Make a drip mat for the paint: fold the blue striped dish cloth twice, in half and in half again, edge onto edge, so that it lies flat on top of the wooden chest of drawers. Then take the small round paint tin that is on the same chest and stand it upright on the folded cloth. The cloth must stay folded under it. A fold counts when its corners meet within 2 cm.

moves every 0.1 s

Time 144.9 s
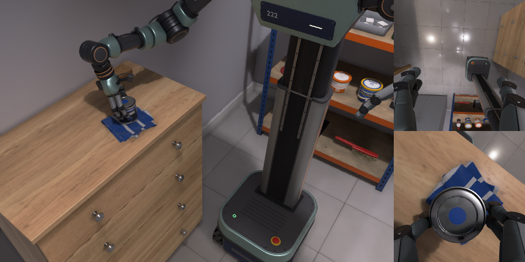C543 R436698489526597501505500400064t500456645i512538647m488537647e479647543 L602619377500600500420500560126t500575645i512426647m488426647e659527421

R501503500
R500503500
R501504501
R501504501
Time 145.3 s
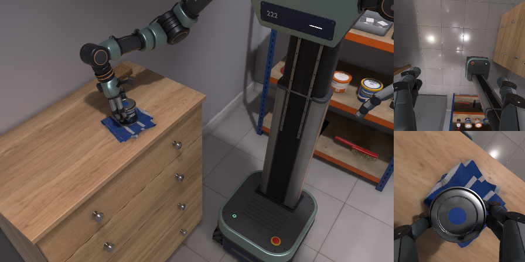C543 R436701489526597501505500400064t500456645i512538647m488537647e479648542 L602619376500600500420500560126t500575645i512426647m488426647e659527421

R501504501
hold
R501498501
hold
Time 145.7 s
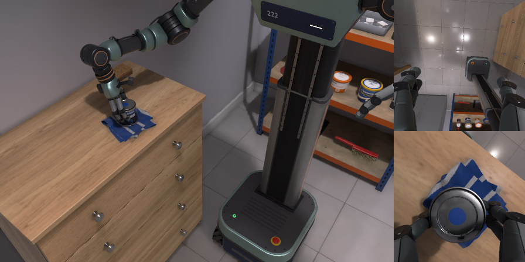C543 R436701489526597501505499400064t500456645i512538646m488537647e480648542 L602619377500600500420500560126t500575645i512426647m488426647e659527421

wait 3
Rm500485498
R501499501t500513499i500489499m500489499
Rt500504500i500497500m500497500
Rt500499500i500501500m500501500
Rt500498500i500502500m500502500
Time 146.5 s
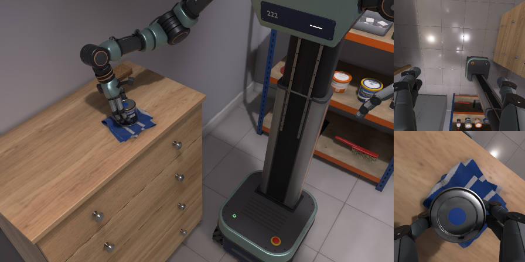C543 R436701489526597501505499400069t500454645i512540647m488539647e480648542 L602619376500600500420500560126t500575645i512426647m488426647e659527421

Rt500497500i500503500m500503500
Rt500496500i500505500m500505500
Rt500488500i500514500m500515500
Rt500484500i500519500m500520500
Rt500489500
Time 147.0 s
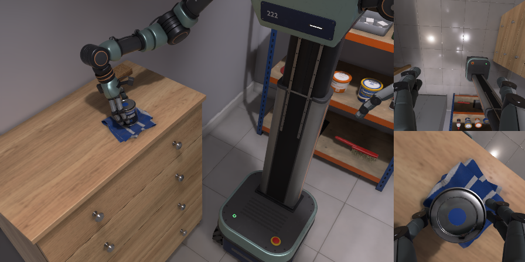C543 R436701489526597501505500400098t500440646i512556647m488556647e480648542 L602619377500600500420500560126t500575645i512426647m488426647e659527421

hold
hold
hold
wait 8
R501497501
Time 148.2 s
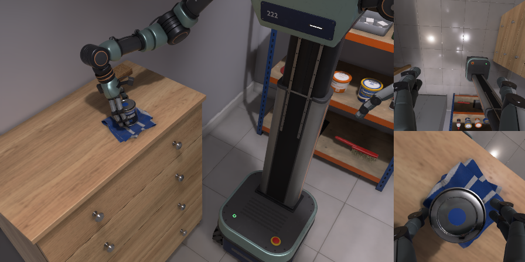C543 R436701489526597501505500400105t500438646i512560647m488560647e480648542 L602619376500600500420500560126t500575645i512426647m488426647e659527421

R501490501499501500500
R502481501498501501500
R502470502498500501500
R504462502497500501500
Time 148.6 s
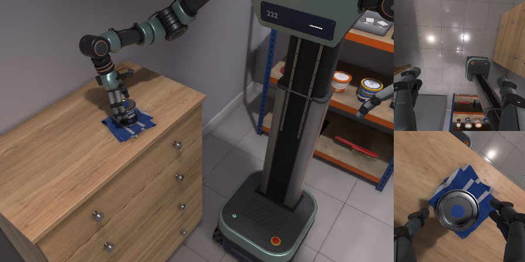C543 R436691489525597498505497400105t500438646i512560647m488560647e478645546 L602619376500600500420500560126t500575645i512426647m488426647e659527421

R506456502496501501500
R509456503496501501500
R511457503497501501500
R513462503498501500500
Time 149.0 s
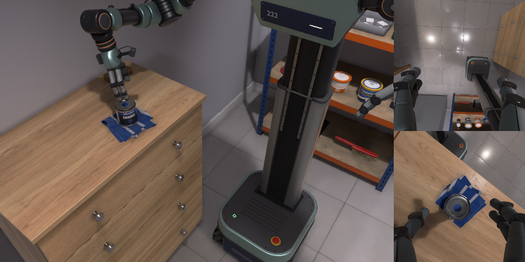C543 R440673490522597493503492400105t500438646i512560647m488560647e473637555 L602619377500600500420500560126t500575645i512426647m488426647e659527421

R513471502
R511481502
R506491502
R502497501
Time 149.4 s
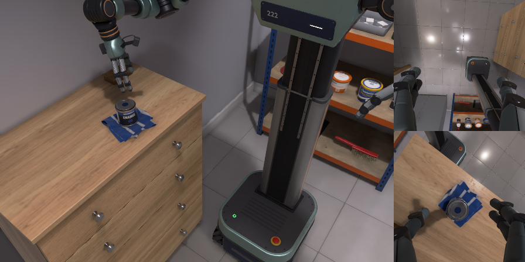C543 R443666490523597493503492400105t500438646i512560647m488560647e470632559 L602619376500600500420500560126t500575645i512426647m488426647e659527421

hold
R501499501
R502499499499501501500t500507500i500495500m500496500
R504500492498503503500t500514500i500488500m500489500
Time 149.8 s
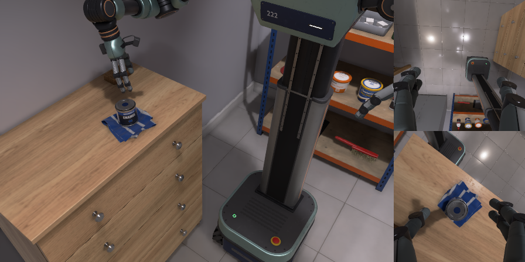C543 R444666489522597491502491400099t500442646i512558647m488558647e470632560 L602619377500600500420500560126t500575645i512426647m488426647e659527421

R505501485498506505500t500512500i500488500m500489500
R506502481497509507500i500488500m500489500
R506504480496511509500t500503500i500488500m500489500
R506506482496512510500t500503500i500488500m500489500
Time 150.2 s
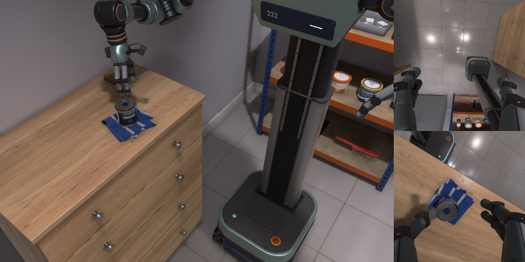C543 R445668481509598484489485402074t500452646i512542647m488544647e473637557 L602619376500600500420500560126t500575645i512426647m488426647e659527421

R506508483496513510500t500506500i500488500m500489500
R505509484496513510500t500508500i500488500m500488500
R504510484496513511500t500509500i500488500m500488500
R503511486496513511500t500511500i500495500m500488500
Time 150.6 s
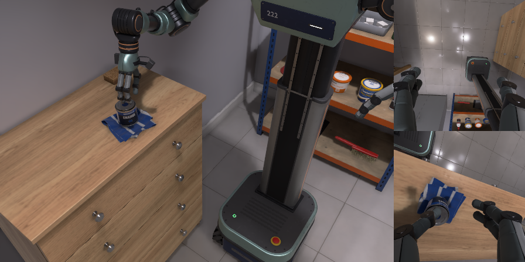C543 R447673473490597479473477407051t500461646i512528647m488530647e480646554 L602619377500600500420500560126t500575645i512426647m488426647e659527421

R503514487495513511500t500512500i500495500m500494500
R502515488495513511500t500512500m500496500
R502516489496513511500t500504499i500495499m500495499
R501517491496512510500t500511496i500489497m500489497
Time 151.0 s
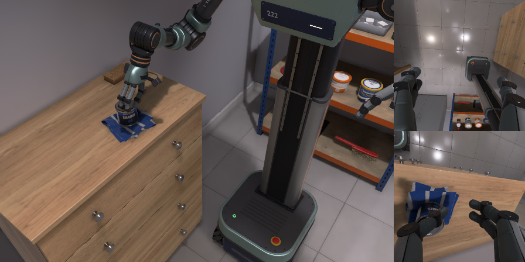C543 R447680467470592476460465415034t500472645i512523646m488523646e494657548 L602619376500600500420500560126t500575645i512426647m488426647e659527421

R501518492496512510500t500504499i500497499m500497499
R500519493497511509500t500509498i500496499m500496499
R499519495498508507500t500498502i500505502m500505502
R499520496498505505500
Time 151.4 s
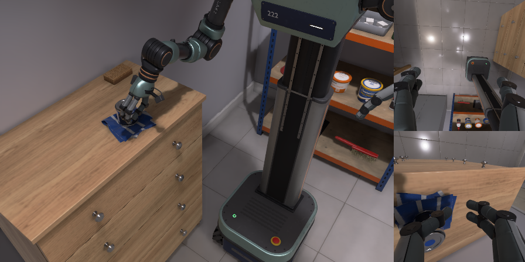C543 R446688464457587477453456423026t500478644i512521646m488521646e509665542 L602619376500600500420500560126t500575645i512426647m488426647e659527421

R499519497499503503500i500504501m500505501
R498520499
R497520500
R498521500
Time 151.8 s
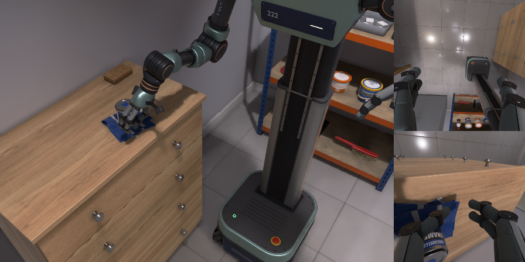C543 R445697463455586478452456424031t500475645i512524646m488524647e514666541 L602619376500600500420500560126t500575645i512426647m488426647e659527421

R498520501
R498518502
R499514502
R500508501
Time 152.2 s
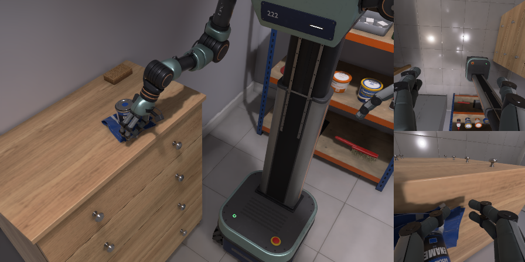C543 R444705463455586478452456424031t500475645i512524646m488524647e515666541 L602619376500600500420500560126t500575645i512426647m488426647e659527421

R500502501
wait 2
Rt500499500
hold
R500500501
R500501501
R501501501
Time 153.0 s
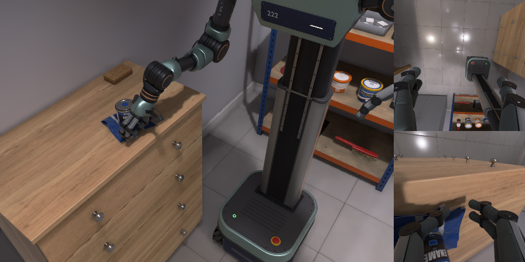C543 R444705463455586478452455424031t500475645i512524646m488524647e515666541 L602619376500600500420500560126t500575645i512426647m488426647e659527421

R501501501
hold
R502500501
R505500501
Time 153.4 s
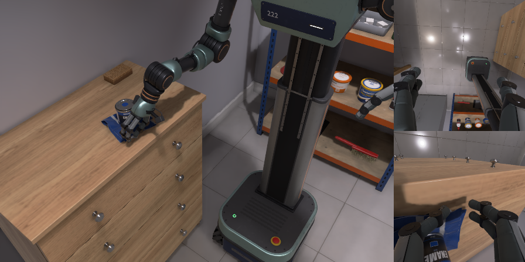C543 R445706463455586478452455424032t500475645i512524646m488524647e516667541 L602619376500600500420500560126t500575645i512426647m488426647e659527421

R506500501
R505500501
R505501500
R505501500
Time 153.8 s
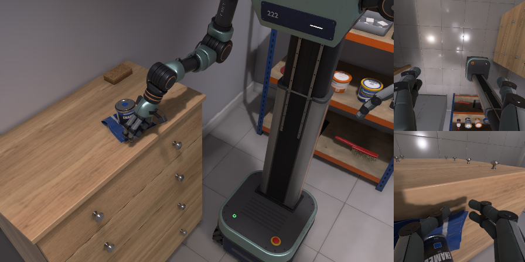C543 R447706463455586478452455424031t500476645i512524646m488524647e518667541 L602619376500600500420500560126t500575645i512426647m488426647e659527421

R505500500
R505500500
R505501500
R505501501
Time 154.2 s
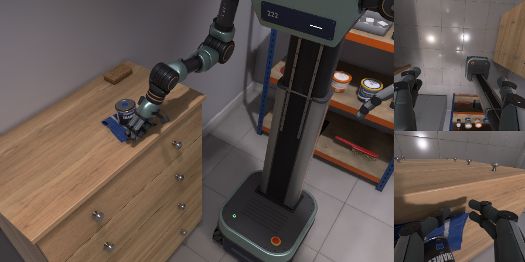C543 R449706463455586478452455424030t500476645i512524646m488524647e520668540 L602619376500600500420500560126t500575645i512426647m488426647e659527421

Rt500498501
hold
Rt500497501
hold
R500498501t500496501
R497491500
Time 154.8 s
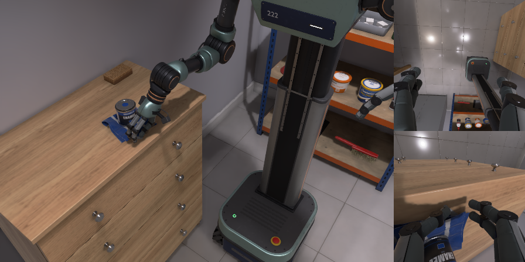C543 R449706463455586478452456424032t500475646i512524646m488524647e521668540 L602619376500600500420500560126t500575645i512426647m488426647e659527421

R494484499501500500500t500496501
R488483499502501499500t500499500
R484486498502501499500t500501500
R481491498503501499500t500502499
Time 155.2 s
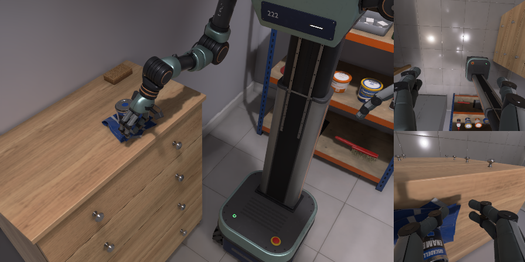C543 R444700462455587481451458423033t500473646i512524646m488524647e515667538 L602619376500600500420500560126t500575645i512426647m488426647e659527421

R480495498503500499500
R479498497503500499500
R480502497503501499500
R482507497502501499500
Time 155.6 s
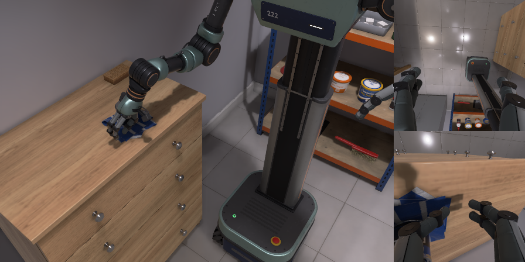C543 R435700460457589485450463422032t500475645i512524646m488524647e507664532 L602619376500600500420500560126t500575645i512426647m488426647e659527421

R484511498502500499500
R489514499
R495513500501500500500
R499507501
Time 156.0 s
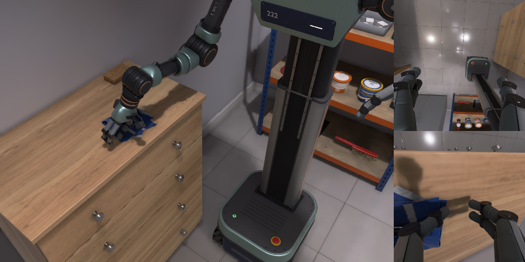C543 R431706459458590488449465421032t500475645i512524646m488524647e504663529 L602619376500600500420500560126t500575645i512426647m488426647e659527421

hold
hold
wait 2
R500500501
R500501501
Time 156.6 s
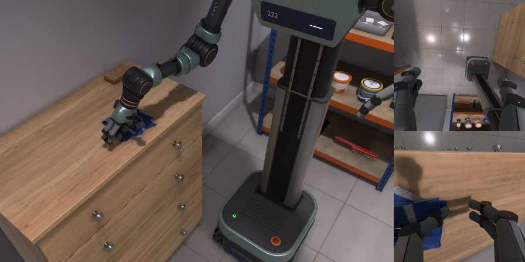C543 R431706459458590487449465421032t500475645i512524646m488524647e504663529 L602619376500600500420500560126t500575645i512426647m488426647e659527421

R501501501
R501501501
hold
R501501501
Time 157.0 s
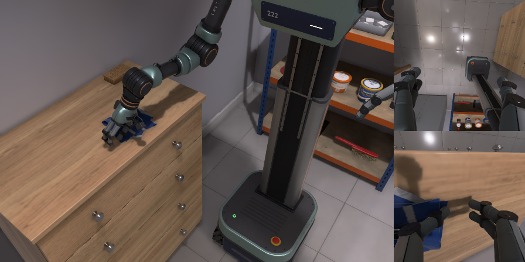C543 R431707459457590487449465421032t500475645i512524646m488524647e504663529 L602619376500600500420500560126t500575645i512426647m488426647e659527421

R502501502t500500501
R503501503
R503501504
R504500504t500497501
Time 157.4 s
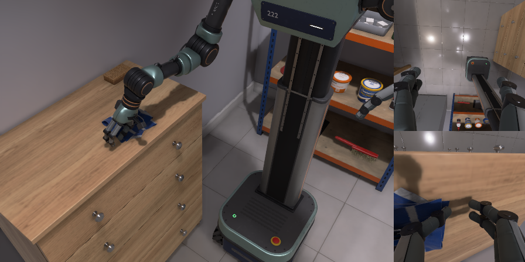C543 R432707460457590487450465421029t500478645i512524646m488524647e505663530 L602619376500600500420500560126t500575645i512426647m488426647e659527421

R504500504t500496501
R504501504
R503501504t500496501
R503501504t500495501
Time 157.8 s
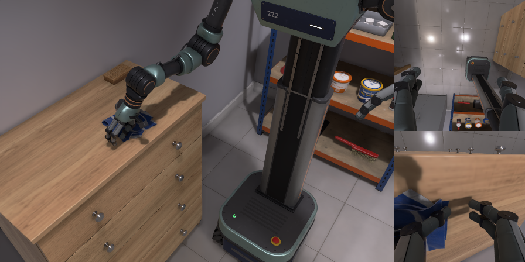C543 R433707461457590487450465421029t500477645i512524646m488524647e506664531 L602619376500600500420500560126t500575645i512426647m488426647e659527421

hold
Rt500494501
hold
Rt500494501
R500499501t500494502
R500496502
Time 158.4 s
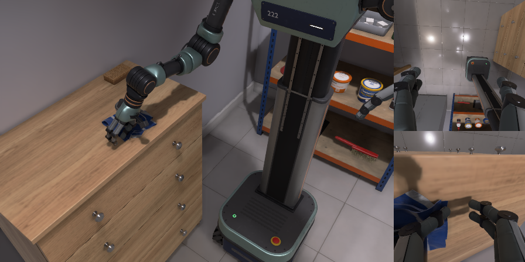C543 R433707461458590488449465421032t500475645i512524646m488524647e506664532 L602619376500600500420500560126t500575645i512426647m488426647e659527421

R501492502
R501484500
R501476495t500502499
R503469487t500504499
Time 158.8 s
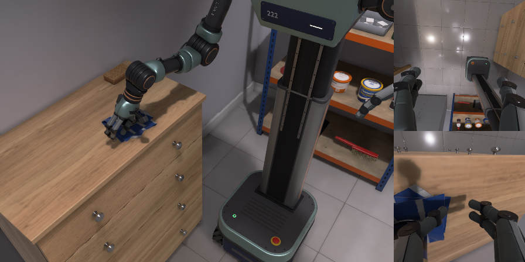C543 R434701461458590487449465421035t500471647i512524646m488524647e505664531 L602619377500600500420500560126t500575645i512426647m488426647e659527421

R507467479
R512470472
R513477472
R509486482
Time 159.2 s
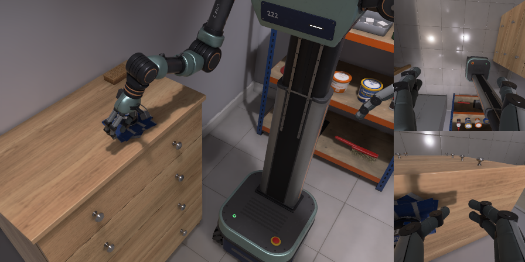C543 R438688450458590487449465421032t500474646i512524646m488524647e507663517 L602619376500600500420500560126t500575645i512426647m488426647e659527421

hold
hold
hold
R500499502
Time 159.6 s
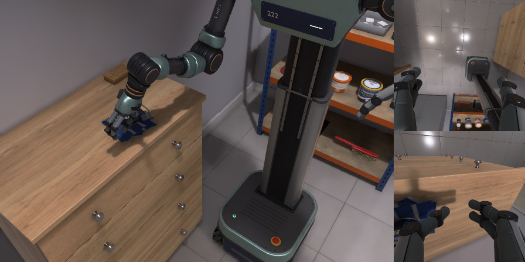C543 R439687448458590488449465421032t500475646i512524646m488524647e508662516 L602619376500600500420500560126t500575645i512426647m488426647e660527421

R500496501t500496500i500505500m500504500
R500486501498500500500t500487500i500513500m500513500
R500475501496500501500t500482500i500518500m500518500
R500467503495499501500
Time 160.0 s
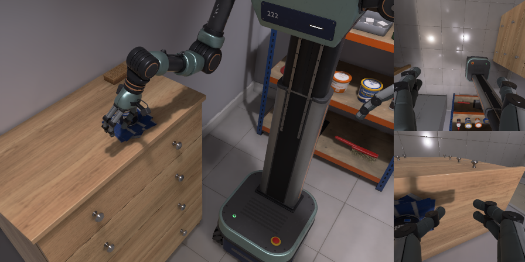C543 R439682448457589485450462422054t500463646i512535647m488535647e507662516 L602619376500600500420500560126t500575645i512426647m488426647e659527421

R500465505494498501500
R500463506492498502500
R500464506492499502500
R500463507492499501500i500501500
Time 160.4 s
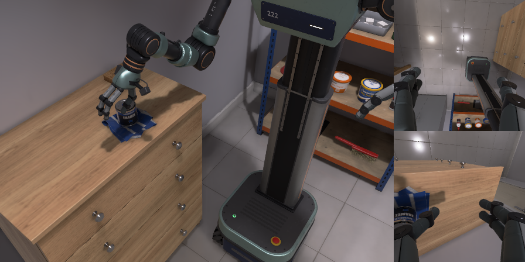C543 R439666450455586474453453426069t500456646i512542647m488542647e500660520 L602619377500600500420500560126t500575645i512426647m488426647e659527421

R499464507493498501500
R499471506495499501500
R500477505497499501500
R500488503
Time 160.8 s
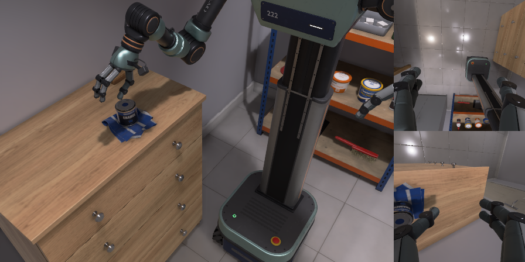C543 R438653452455583467455447429069t500456646i512543647m488543647e492657524 L602619376500600500420500560126t500575645i512426647m488426647e659527421

hold
hold
R501499501
hold
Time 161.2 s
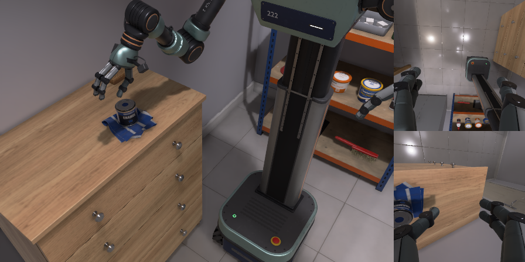C543 R438652452455583467455447428069t500456646i512543647m488543647e492656525 L602619376500600500420500560126t500575645i512426647m488426647e659527421

hold
hold
hold
hold
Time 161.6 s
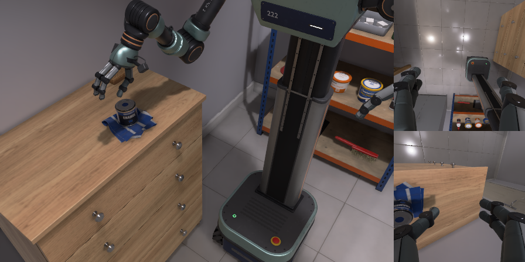C543 R438652452455583467455447428069t500456646i512543647m488543647e492656525 L602619376500600500420500560126t500575645i512426647m488426647e659527421

done
